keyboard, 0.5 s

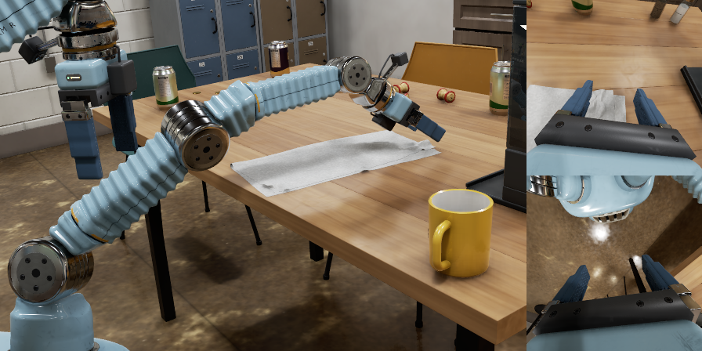R -213 232 743, 0 100 0, 21 0 98, 94. L 303 388 1248, 74 61 28, 34 2 -94, 74. Camera 439, -3 35 94, 100 8 0

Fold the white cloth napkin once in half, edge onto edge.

L> a13 r12 w5
